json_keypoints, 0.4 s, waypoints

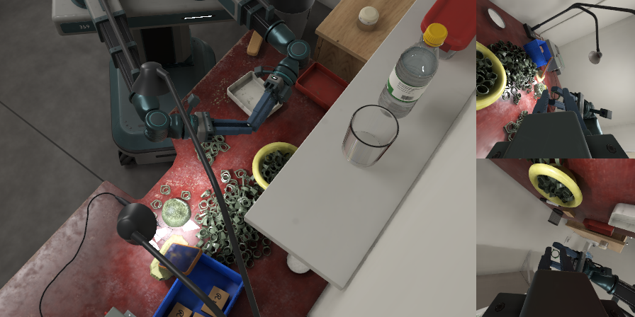R 631 236 186, 2 98 -20, -94 -5 -35, 16. L 627 255 193, 75 -64 -17, -5 -32 95, 28. Camera 1284 80 1399, -42 9 -90, 14 99 3
{"right": {"points": [628.5, 118.6, 209.8, 648.1, 237.1, 192.3, 614.0, 235.3, 179.7]}, "left": {"points": [536.2, 331.3, 213.1, 625.2, 247.4, 215.4, 627.9, 262.6, 170.0]}}

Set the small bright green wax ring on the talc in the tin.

{"right": {"points": [628.4, 118.9, 210.3, 647.2, 237.3, 192.2, 614.7, 235.6, 180.2]}, "left": {"points": [536.1, 331.1, 213.7, 625.3, 248.1, 213.1, 627.5, 261.5, 173.4]}}
